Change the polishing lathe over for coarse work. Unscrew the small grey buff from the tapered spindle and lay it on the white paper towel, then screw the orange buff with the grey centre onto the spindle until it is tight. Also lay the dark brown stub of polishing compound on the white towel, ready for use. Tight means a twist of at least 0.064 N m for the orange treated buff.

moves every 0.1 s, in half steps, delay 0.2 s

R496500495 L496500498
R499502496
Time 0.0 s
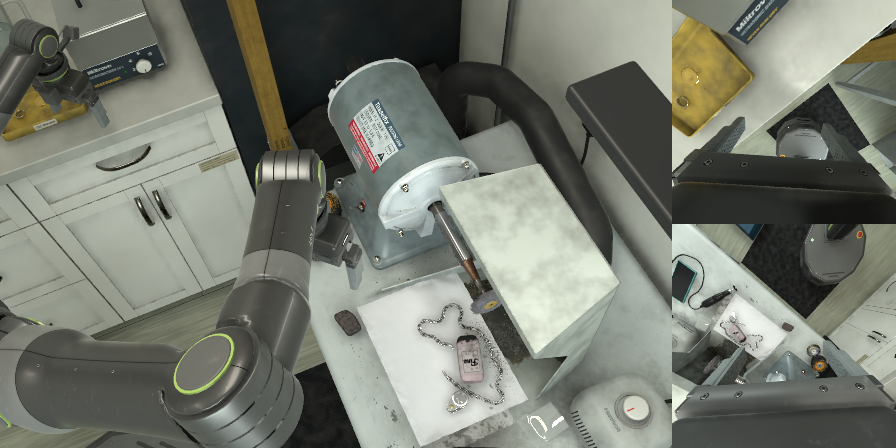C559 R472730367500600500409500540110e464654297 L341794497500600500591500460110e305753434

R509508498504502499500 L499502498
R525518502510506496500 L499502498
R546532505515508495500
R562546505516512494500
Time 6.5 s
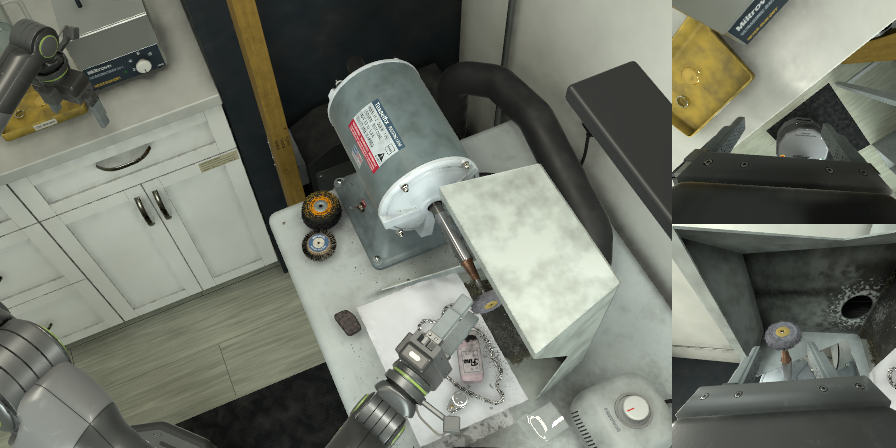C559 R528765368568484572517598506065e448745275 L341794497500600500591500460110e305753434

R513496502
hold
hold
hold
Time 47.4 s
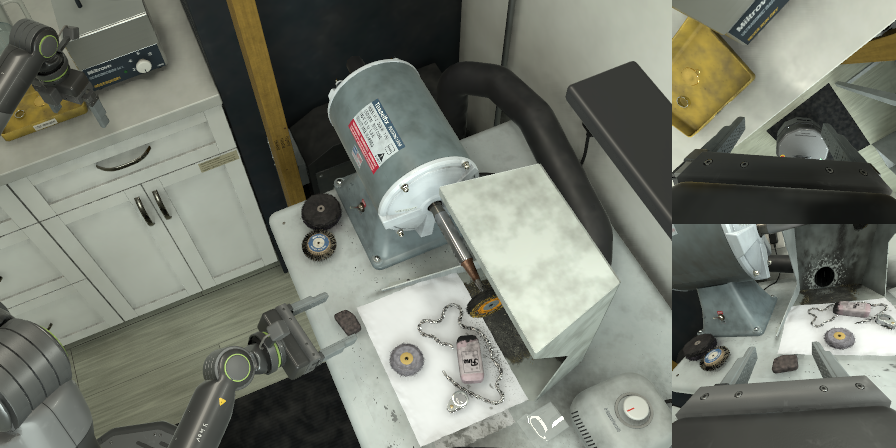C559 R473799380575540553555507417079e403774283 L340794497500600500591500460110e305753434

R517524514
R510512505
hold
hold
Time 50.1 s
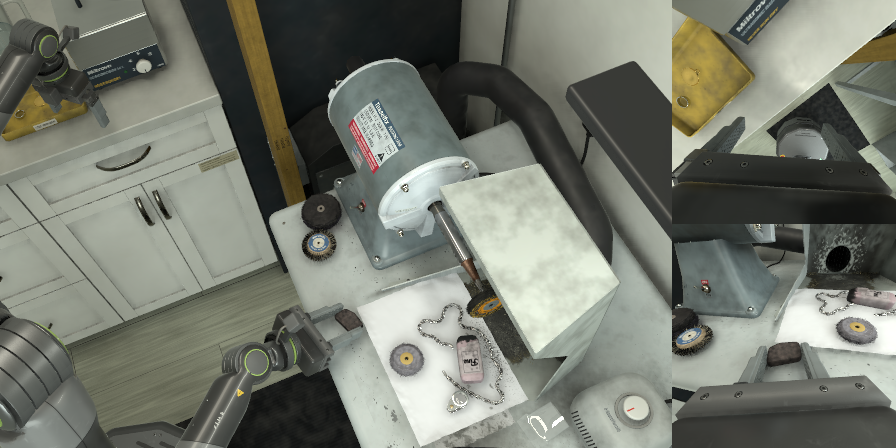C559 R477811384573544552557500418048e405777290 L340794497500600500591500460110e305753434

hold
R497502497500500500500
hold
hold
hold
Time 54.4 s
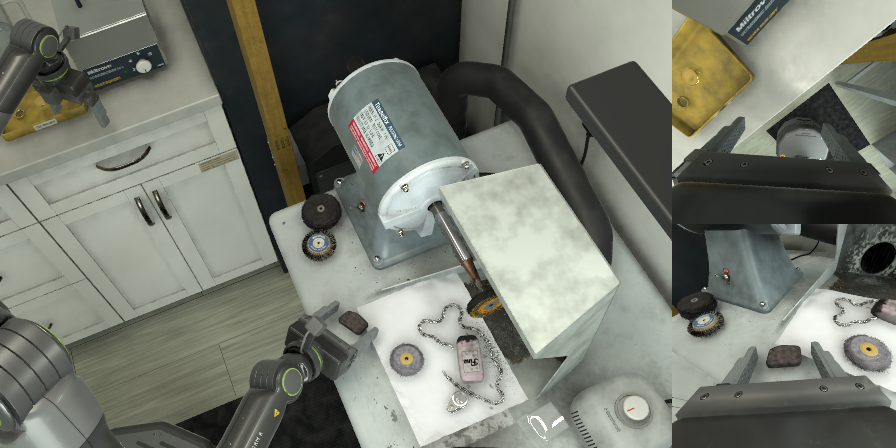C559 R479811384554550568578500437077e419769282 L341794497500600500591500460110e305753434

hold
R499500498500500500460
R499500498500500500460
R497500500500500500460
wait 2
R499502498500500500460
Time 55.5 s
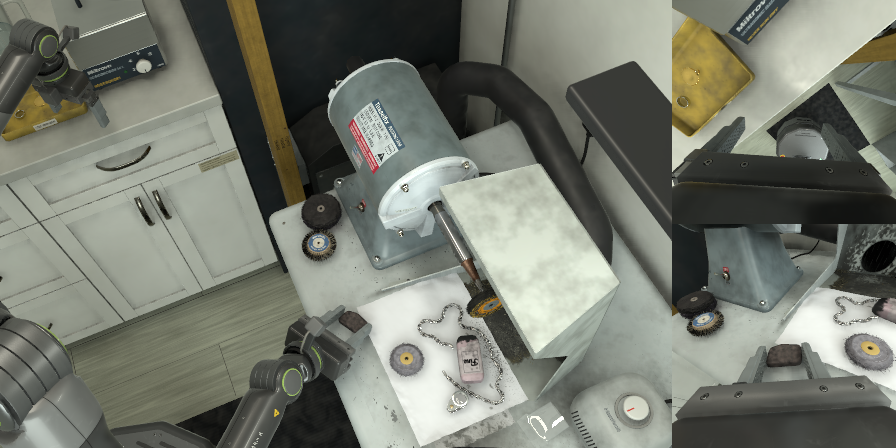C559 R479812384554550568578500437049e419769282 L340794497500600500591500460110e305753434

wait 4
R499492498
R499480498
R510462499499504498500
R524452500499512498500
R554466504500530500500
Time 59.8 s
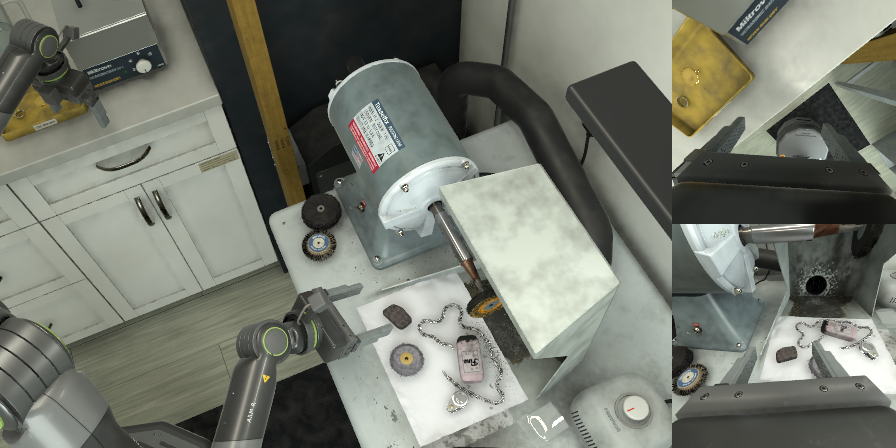C559 R487789378574550545552500415079e428766284 L340794497500600500591500460110e305753434

R490488495
hold
hold
hold
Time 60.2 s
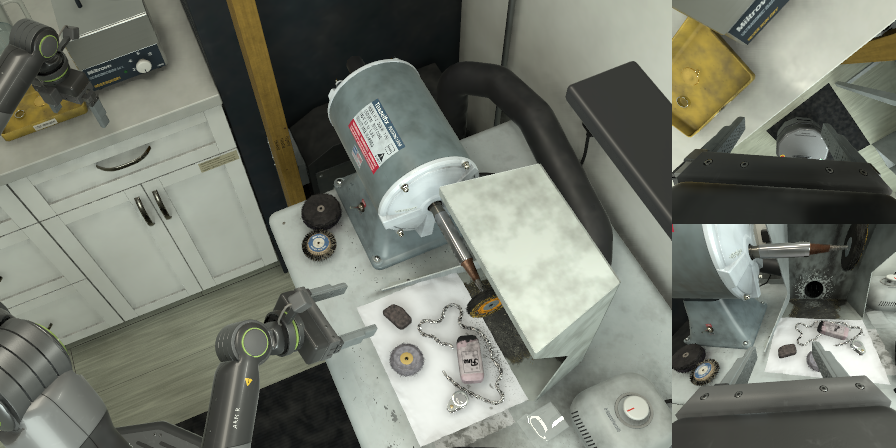C559 R483783376574550545552500415079e428764280 L340794497500600500591500460110e305753434

hold
hold
hold
hold
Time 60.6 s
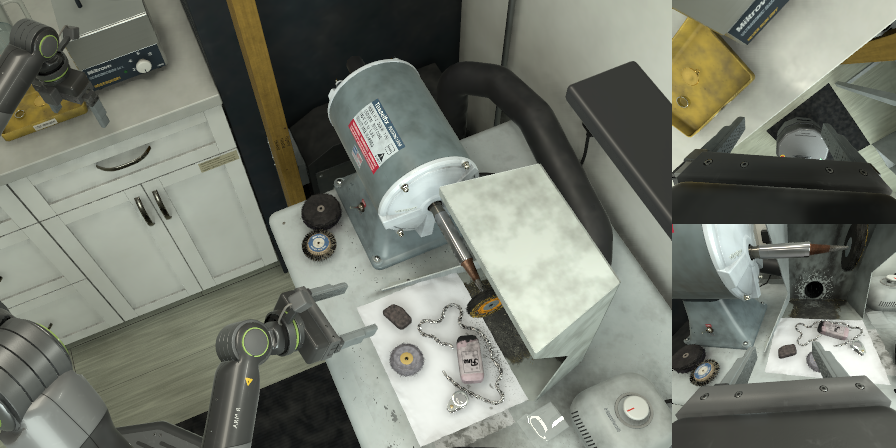C559 R483783376574550545552500415079e428764280 L341793497500600500591500460110e305753434

hold
hold
hold
hold
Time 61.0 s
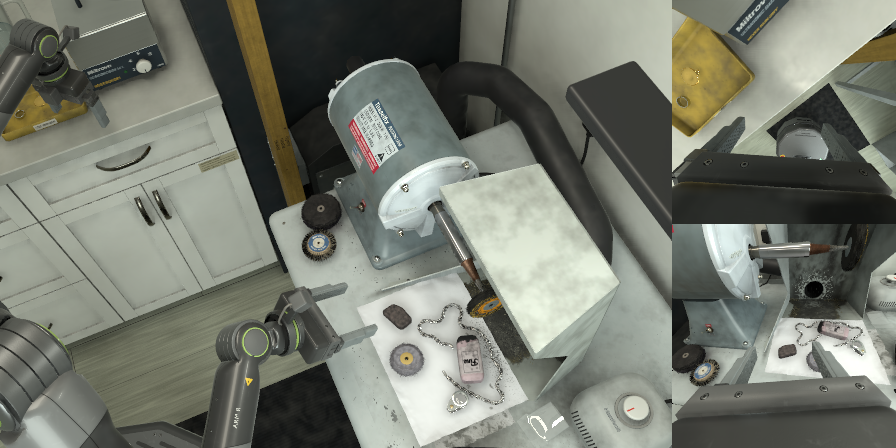C559 R483783376574550545552500415079e428764280 L341794497500600500591500460110e305753434

done
